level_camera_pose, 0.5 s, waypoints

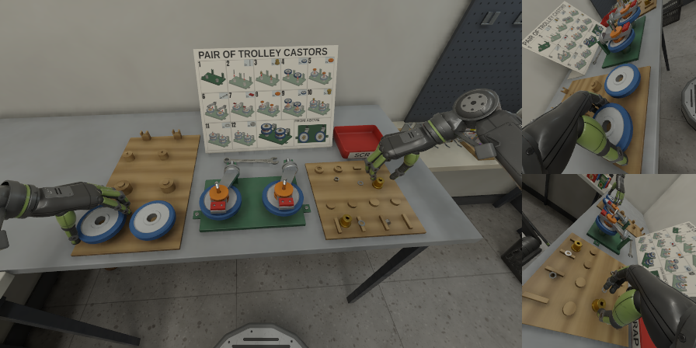R 325 438 391, -3 100 0, -99 -3 10, 37, tips 15 21 125, 24 73 125, 6 73 125, -10 40 66, -21 39 59. L -363 453 254, 0 100 1, -72 1 -69, 96, tips 15 10 124, 21 -101 125, 4 -102 125, -12 -98 121, -28 -105 102. Base. Head 0 48. Camera 489, 0 74 67, 100 0 0
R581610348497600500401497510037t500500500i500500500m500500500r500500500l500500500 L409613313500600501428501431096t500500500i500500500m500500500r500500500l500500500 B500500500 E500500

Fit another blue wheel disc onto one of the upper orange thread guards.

R582610348497600500401497511037l499500500 L409613313500600501428501431081t500486503i500506502m500505500r500502500l500499499 E501499
